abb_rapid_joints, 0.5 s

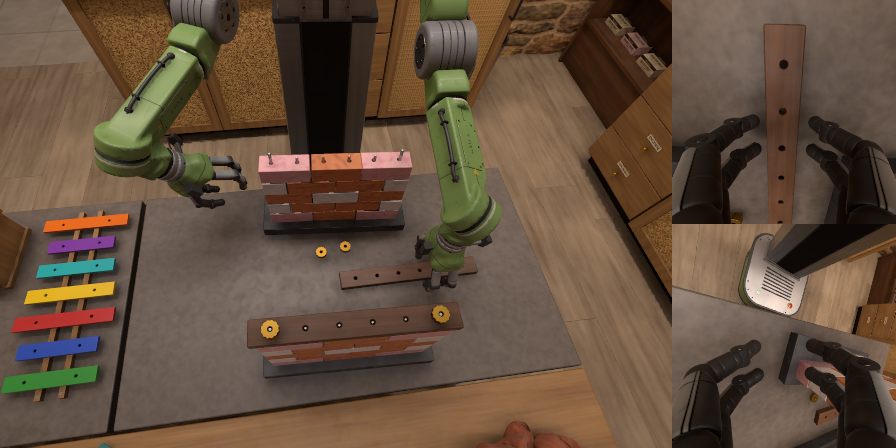R joints 22 -19 66 39 76 -145 -73, 382 -239 109, -27 43 -86, -28 82 50, 49, tips 19 -33 146, 18 32 147, -18 32 146, -18 -33 146. L joints 2 17 25 38 30 -97 -148, 565 213 29, -1 0 -100, 100 8 -1, 54, tips 18 35 147, 18 -35 146, -18 -35 147, -18 35 147. Torso joints 821. Base. Camera 850 -37 782, -48 5 -88, 5 100 2
T_ROB_R: MoveAbsJ [22.3,-18.5,66.1,39.0,76.3,-144.7,-72.7], vmax, fine, tool0;
T_ROB_R: g_MoveTo 49.0;
T_ROB_R: Set_thumb [18.7,-32.6,146.2];
T_ROB_R: Set_index [18.4,32.4,146.5];
T_ROB_R: Set_middle [-18.4,32.3,146.4];
T_ROB_R: Set_ring [-18.4,-32.6,146.1];
T_ROB_L: MoveAbsJ [1.8,17.1,25.4,38.3,29.6,-97.2,-147.8], vmax, fine, tool0;
T_ROB_L: g_MoveTo 53.9;
T_ROB_L: Set_thumb [18.3,34.7,146.8];
T_ROB_L: Set_index [18.4,-35.2,146.4];
T_ROB_L: Set_middle [-18.4,-34.5,146.8];
T_ROB_L: Set_ring [-18.4,35.2,146.9];
Set_torso [820.6];
Set_base [0.0,0.0,0.0];

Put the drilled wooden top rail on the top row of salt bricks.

T_ROB_R: MoveAbsJ [22.4,-18.5,66.0,39.0,76.4,-144.8,-72.7], vmax, fine, tool0;
T_ROB_R: g_MoveTo 49.2;
T_ROB_R: Set_thumb [18.7,-32.4,146.2];
T_ROB_R: Set_index [18.4,32.6,146.5];
T_ROB_R: Set_middle [-18.4,32.5,146.4];
T_ROB_R: Set_ring [-18.4,-32.5,146.1];
T_ROB_L: MoveAbsJ [1.8,18.4,23.0,37.2,28.1,-93.8,-149.2], vmax, fine, tool0;
T_ROB_L: g_MoveTo 53.8;
T_ROB_L: Set_thumb [18.3,34.5,146.8];
T_ROB_L: Set_index [18.4,-34.7,147.1];
T_ROB_L: Set_ring [-18.4,35.5,146.9];
Set_base [0.2,-0.1,0.0];
